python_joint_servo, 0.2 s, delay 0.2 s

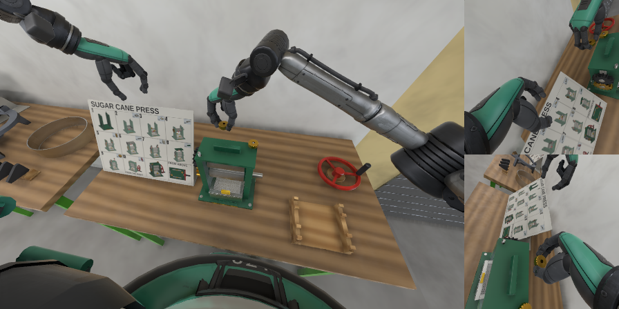R joints 76 19 -67 100 70 -73 12, 438 102 286, 0 -1 -100, 45 89 0, 21, tips 15 29 124, 23 64 125, 6 67 126, -10 43 56, -22 42 51. L joints 79 85 -60 101 106 -71 -21, 461 369 351, 1 -2 -100, -80 60 -2, 43, tips 16 -18 125, 24 -76 125, 7 -76 125, -10 -41 66, -21 -39 59. Torso joints 343. Base. Head 10 48. Camera 94 14 575, 63 12 -77, 17 -98 -1
right.servo_j([1.334, 0.335, -1.173, 1.744, 1.216, -1.280, 0.210])
right.gripper.move(0.021)
right.move_thumb(0.015, 0.029, 0.124)
right.move_index(0.023, 0.064, 0.125)
right.move_middle(0.006, 0.067, 0.126)
right.move_ring(-0.010, 0.043, 0.056)
right.move_little(-0.022, 0.042, 0.051)
left.servo_j([1.372, 1.482, -1.041, 1.771, 1.851, -1.236, -0.358])
left.gripper.move(0.043)
left.move_thumb(0.016, -0.018, 0.125)
left.move_index(0.024, -0.076, 0.125)
left.move_middle(0.007, -0.076, 0.125)
left.move_ring(-0.010, -0.041, 0.066)
left.move_little(-0.021, -0.039, 0.059)
torso.move(0.343)
base.move(0.000, 0.000, 0.000)
head.move(0.174, 0.839)

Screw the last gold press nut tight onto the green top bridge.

right.servo_j([1.348, 0.218, -1.240, 1.831, 1.169, -1.281, 0.336])
right.gripper.move(0.006)
right.move_thumb(0.016, 0.044, 0.120)
right.move_index(0.022, 0.058, 0.123)
right.move_middle(0.006, 0.057, 0.122)
right.move_ring(-0.011, 0.044, 0.055)
left.servo_j([1.374, 1.482, -1.039, 1.772, 1.851, -1.238, -0.356])
left.move_little(-0.022, -0.039, 0.058)
torso.move(0.342)
